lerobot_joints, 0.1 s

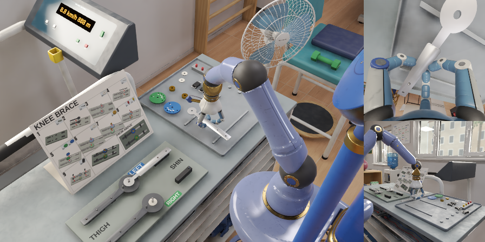R joints -7 34 -30 106 23 45 60, 493 -131 46, 0 0 -100, -10 -99 0, 21, tips 0 -26 133, 11 10 129, -11 10 130. Torso joints 538. Base. Camera -87 742 1138, 44 -53 -72, -76 -65 1
{"j1.pos": -6.8, "j2.pos": 34.2, "j3.pos": -30.4, "j4.pos": 106.2, "j5.pos": 23.3, "j6.pos": 45.5, "j7.pos": 60.2, "grip.pos": 15, "thumb_x.pos": 0.0, "thumb_y.pos": -26.2, "thumb_z.pos": 133.4, "index_x.pos": 11.2, "index_y.pos": 10.2, "index_z.pos": 129.0, "middle_x.pos": -10.6, "middle_y.pos": 10.2, "middle_z.pos": 129.7, "t1.pos": 538.1, "forward.pos": 0.0, "left.pos": 0.0, "turn_left.pos": 0.0}

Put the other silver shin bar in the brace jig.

{"j1.pos": -7.0, "j2.pos": 33.8, "j3.pos": -30.3, "j4.pos": 106.5, "j5.pos": 23.0, "j6.pos": 45.5, "j7.pos": 59.8, "grip.pos": 5, "thumb_x.pos": 0.0, "thumb_y.pos": -15.6, "thumb_z.pos": 127.6, "index_x.pos": 7.4, "index_y.pos": 4.5, "index_z.pos": 125.9, "middle_x.pos": -6.2, "middle_y.pos": 3.5, "middle_z.pos": 126.0, "t1.pos": 538.1, "forward.pos": 0.0, "left.pos": -0.1, "turn_left.pos": 0.0}
